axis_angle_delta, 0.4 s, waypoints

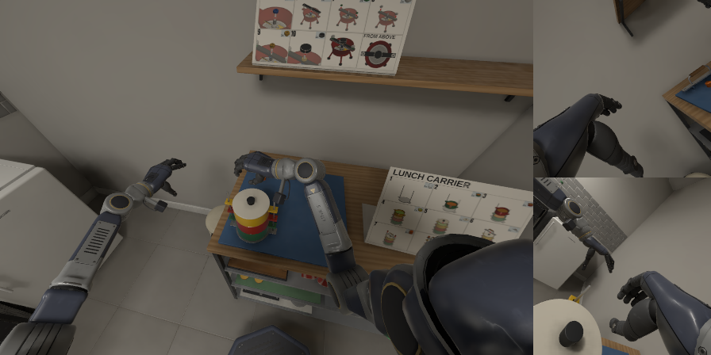R 565 -88 1088, 43 32 -84, 54 66 53, 35, tips 15 22 124, 21 72 125, 4 72 126, -13 73 122, -28 75 110. L 698 148 1017, 50 -33 -80, -68 43 -60, 96, tips 15 12 123, 21 -106 124, 4 -106 125, -13 -107 122, -28 -104 102. Base. Camera 111 -23 1563, 66 -20 -72, -29 -96 0

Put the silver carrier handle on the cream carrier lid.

right position: 5.2 0.1 1.0; rotation: 0.67 -0.69 -0.26 14.5; gripper: 3.6; thumb: 0.0 0.0 0.0; index: 0.0 0.0 0.0; little: 0.0 0.0 0.0
left position: 0.0 0.0 0.0; thumb: 0.0 0.0 0.0; index: 0.0 0.0 0.0; middle: 0.0 0.0 0.0
base: 0.0 0.0 0.0
